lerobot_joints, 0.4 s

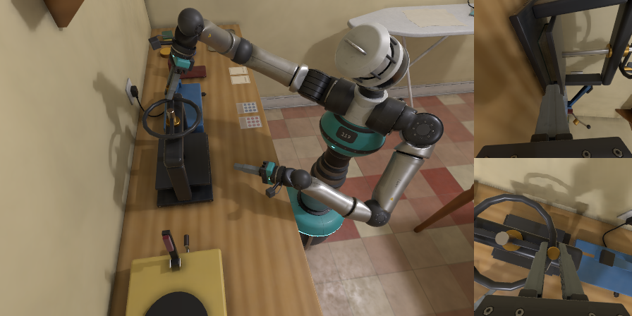R joints 132 73 -93 77 -103 107 29, 398 -516 1112, 37 -24 -90, -54 -84 0, 18. L joints 42 10 -67 104 -138 30 92, 363 -261 883, 26 -94 -20, 4 -20 98, 0. Torso joints 131. Camera 795 58 1635, -49 -36 -79, -61 79 1
{"right_j1.pos": 131.7, "right_j2.pos": 73.1, "right_j3.pos": -92.8, "right_j4.pos": 76.8, "right_j5.pos": -102.6, "right_j6.pos": 107.0, "right_j7.pos": 29.3, "right_grip.pos": 22, "left_j1.pos": 41.8, "left_j2.pos": 9.8, "left_j3.pos": -66.7, "left_j4.pos": 103.8, "left_j5.pos": -137.8, "left_j6.pos": 30.4, "left_j7.pos": 91.6, "left_grip.pos": 0, "t1.pos": 131.2}

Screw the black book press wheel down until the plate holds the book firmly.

{"right_j1.pos": 134.7, "right_j2.pos": 72.3, "right_j3.pos": -94.5, "right_j4.pos": 95.0, "right_j5.pos": -93.6, "right_j6.pos": 112.9, "right_j7.pos": 49.3, "right_grip.pos": 18, "left_j1.pos": 41.8, "left_j2.pos": 9.8, "left_j3.pos": -66.6, "left_j4.pos": 103.8, "left_j5.pos": -137.8, "left_j6.pos": 30.4, "left_j7.pos": 91.6, "left_grip.pos": 0, "t1.pos": 130.8}
